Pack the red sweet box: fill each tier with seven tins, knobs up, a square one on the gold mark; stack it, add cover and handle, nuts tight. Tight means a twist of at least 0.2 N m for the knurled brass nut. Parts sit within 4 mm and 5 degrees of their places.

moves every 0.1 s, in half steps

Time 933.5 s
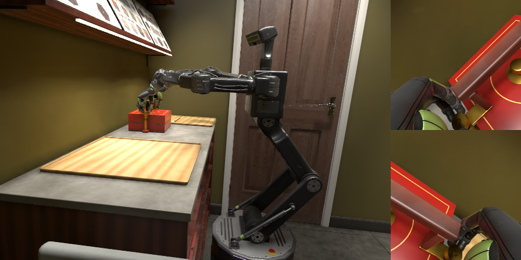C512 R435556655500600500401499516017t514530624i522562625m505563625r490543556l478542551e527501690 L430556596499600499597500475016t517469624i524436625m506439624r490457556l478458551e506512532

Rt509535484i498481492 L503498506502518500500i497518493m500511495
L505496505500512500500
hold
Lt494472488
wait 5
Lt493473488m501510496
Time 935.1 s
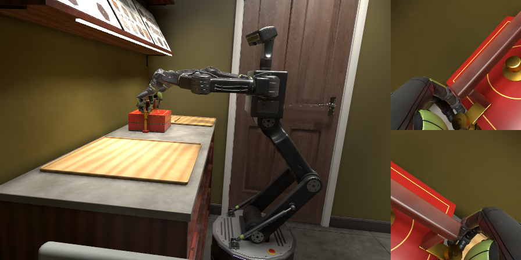C512 R435556655499600500401499516017t514531624i522562625m505563625r490543556l478542551e527501690 L430556595499600499595500470016t517469624i524436625m505439625r490457556l478458551e506513531

L504498501500500500500
hold
hold
hold
L504498499500500500500
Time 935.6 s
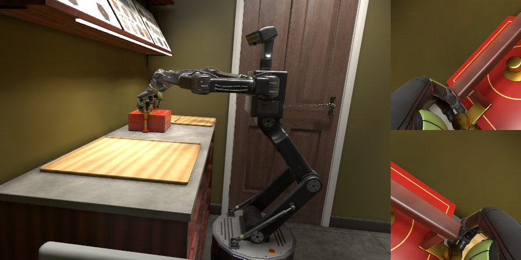C512 R435556655499600500401499516017t514531624i522562625m505563625r490543556l478542551e527501690 L430556595499600499596500471017t516469624i524436625m506439625r490457556l478458551e506513531

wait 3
Rt507528490i498484494m501485493 Lt497478492i497515495m500508497
Rt503511497i499494498m501494498 Lt497491497i499506498m500503499
Rt500499500i500501500m500501500 Lt500501500i500499500m500499500
Rt500498500i499503500m499503500 Lt500503500i500497500m500497500
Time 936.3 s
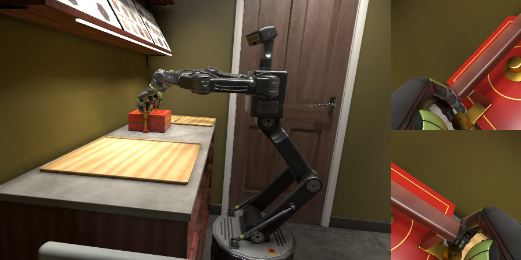C512 R435556655499600500401499516019t514529624i523563625m505563625r490543556l478542551e527501690 L430556595499600499596500471018t516470624i525435625m505438625r490457556l478458551e506513531

Rt500496500i499504500m499505500 Lt499505500i500496500m500495500
Rt500485500i500515500m500516500r500499502l500499501 L502498502t499516500i500485500m501483500r500501502l500500502
Rt501478500i501523500m501519500r500498506l501498505 Lt499520500i499480499m501478499r500502506l501502505
Rt501484500i501516500r500498504l500498504 Lt500515501i499486500m501480500r500502504l501503505
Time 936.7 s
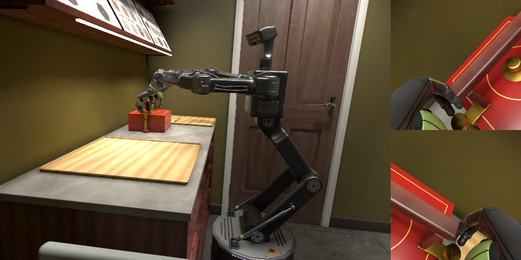C512 R435556655499600500401499516038t514520625i522573626m505574626r490543557l478541551e527501690 L430556596499600499596500470039t515479624i525425626m506427625r490457557l478458552e506513531

Rt501493500i501506500r500498507l501498504 Lt500507500i499495500m500492500r500502507l501502505
Rm501502500l501499504 Lt500502500m500499501l500500503
Rr500499505l501500504 Lm500502500r500501505l500500503
Lr500500502
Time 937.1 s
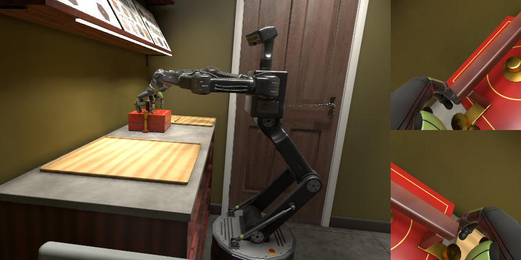C512 R435556655499600500401499516061t515509625i524584626m506585625r490540565l479539558e527501690 L430556596499600499596500470060t515491624i524416626m506415625r490460565l479460558e506513531

Lm500501500
R502494500 L504494501500502500500
R504492499 L505492503500504500500
R504488499500498498500 L505488503
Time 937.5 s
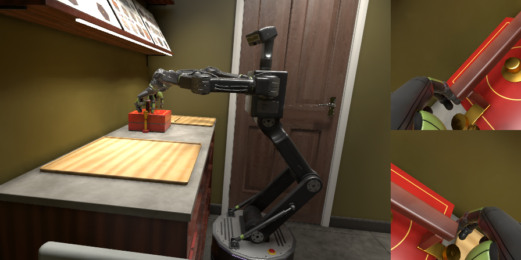C512 R435555655499600500401499516060t515509625i524584626m506585625r490540566l479539559e527501690 L430556596499600499595500469060t515491624i524416626m506416625r490460566l479461559e506513531

R504484499 L504486499
R502480500500498500500 L504482497
R502480500 L504480497
R502480502500496500500 L504480497
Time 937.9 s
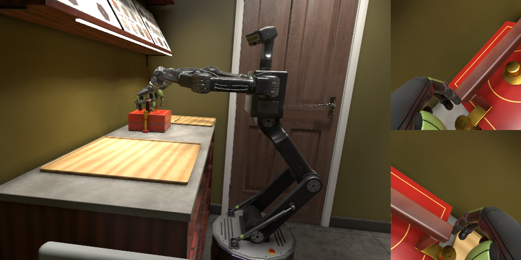C512 R435552655500600500401500515060t515509625i524584626m506585625r490540566l479539559e527500690 L430552596499600499595500469060t515491624i524416626m506416625r490460566l479461559e506511531

R504480501 L504482497
R507480505500496502500 L503482495500502500500
R507480507500494502500 L506480491
R512480510500492500500 L510480486500502502500
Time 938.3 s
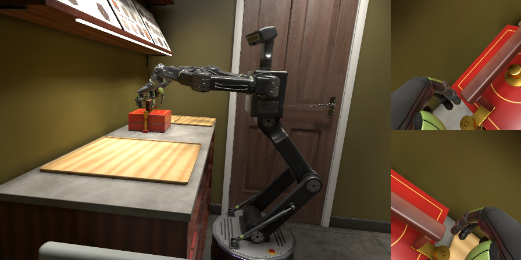C512 R435548657500600500401500511060t515509625i524584626m506585625r490540566l479539559e528499692 L431549595500600499595500468060t515491624i524416626m506416625r490460566l479461559e506510530

R516480511500490500500 L513480483500504502500
R519480515500488500500 L514480477500504500500
R521482516500488500500 L516480477500504498500
R524482518500488500500 L518482476502504500500
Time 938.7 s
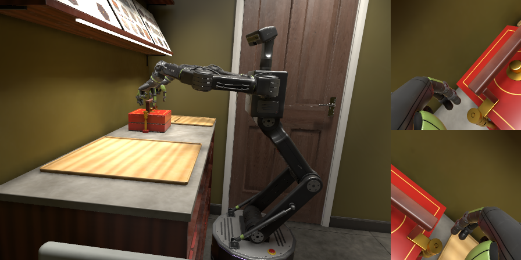C512 R438545659500600500400500504060t515509625i524584626m506585625r490540566l479539559e532498697 L433546592499600499594501466060t515491624i524416626m506416625r490460566l479461559e507508525

R523484516500488500500 L518484476502504500500
R526484518500488500500 L520486474500504500500
R530486519500488500500 L524486473500504500500
R535486522500488500500 L527486471500504500500
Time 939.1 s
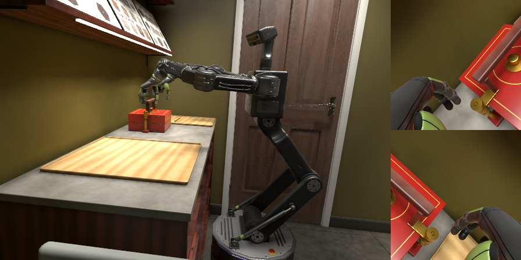C512 R444542664499600500400499494060t515509625i524584626m506585625r490540566l479539559e537498703 L437542586499600500593501463060t515491624i524416626m506416625r490460566l479461559e509508518

R537486524500488498500e527496527 L531486468500506500500
R537486524500488498500 L532486466500506500500
R537486522500488500500 L532488466500504498500
R536490520500490500500 L531490468500504498500e516494467
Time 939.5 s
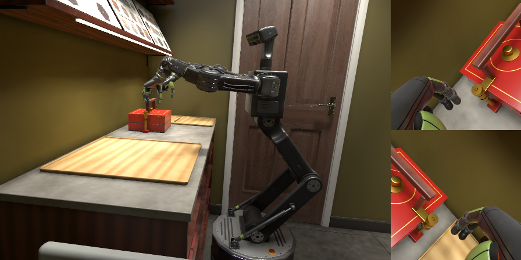C512 R452539669500600500401500485060t515509625i524584626m506585625r490540566l479539559e544497710 L443540579499600499591501459060t515491624i524416626m506416625r490460566l479461559e513508509

R532492519500492500500 L527492473500504500500
R525494514500494500500 L521492480
R516494509500496500500 L514494487500502498500
R509496504
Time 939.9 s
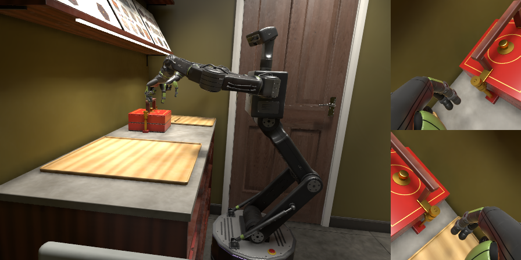C512 R457538672499600500402499480060t515509625i524584626m506585625r490540566l479539559e548498713 L448539575499600499590501457060t515491624i524416626m506416625r490460566l479461559e516507503

hold
hold
hold
hold
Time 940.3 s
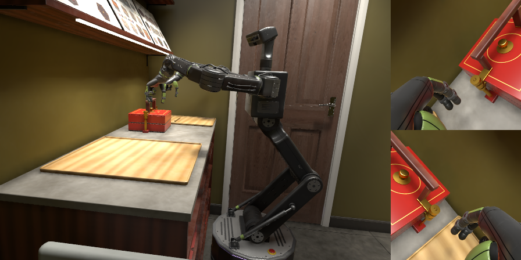C512 R457538673500600500402500480060t515509625i524584626m506585625r490540566l479539559e549498714 L448539575500600499590500457060t515491624i524416626m506416625r490460566l479461559e516507503

hold
hold
hold
hold
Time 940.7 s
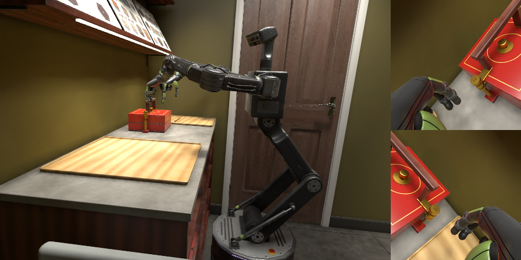C512 R457538673500600500402500480060t515509625i524584626m506585625r490540566l479539559e549498714 L448539575500600499590500457060t515491624i524416626m506416625r490460566l479461559e516507503

L504498497
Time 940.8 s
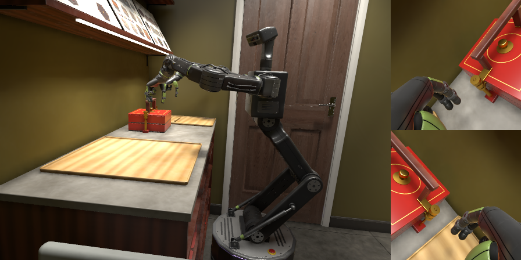C512 R457538673500600500402500480060t515509625i524584626m506585625r490540566l479539559e549498714 L448539575500600499590500457060t515491624i524416626m506416625r490460566l479461559e516507504

hold
hold
L502498500
done
